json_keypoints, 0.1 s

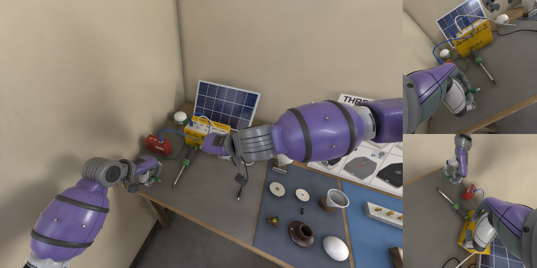R 434 -165 131, 29 -27 -92, 69 73 0, 11, tips 18 28 106, 17 66 108, 6 43 74, -10 40 66. L 464 61 28, -7 -8 -99, -77 64 0, 0, tips 17 -35 106, 19 -55 108, 7 -44 64, -10 -42 56. Base. Camera 135 -22 574, 66 -19 -72, -28 -96 0
{"right": {"points": [398.7, -132.3, 241.1, 423.0, -176.1, 131.0, 444.3, -153.5, 131.1], "thumb": [17.6, 28.5, 106.3], "index": [17.4, 65.9, 107.6], "middle": [6.4, 43.3, 74.1], "ring": [-10.1, 40.0, 65.9]}, "left": {"points": [472.1, 71.6, 147.1, 456.5, 67.7, 27.7, 472.0, 55.0, 27.8], "thumb": [16.9, -35.4, 106.0], "index": [19.3, -55.1, 108.0], "middle": [6.7, -43.6, 63.8], "ring": [-9.9, -42.1, 56.3]}, "base": [0.0, 0.0, 0.000]}

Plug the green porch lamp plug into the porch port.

{"right": {"points": [390.1, -171.5, 231.2, 393.3, -197.5, 113.1, 415.9, -175.5, 113.0], "thumb": [17.7, 28.4, 106.3], "index": [17.1, 65.9, 107.6], "middle": [5.6, 43.4, 74.2], "ring": [-10.4, 40.1, 65.7]}, "left": {"points": [463.9, 37.7, 184.3, 463.2, 50.7, 64.6, 476.7, 36.0, 64.5], "thumb": [18.5, -43.4, 102.0], "index": [20.3, -47.0, 103.0], "middle": [6.7, -44.6, 62.8], "ring": [-9.9, -42.8, 55.8]}, "base": [0.0, 0.1, 0.000]}
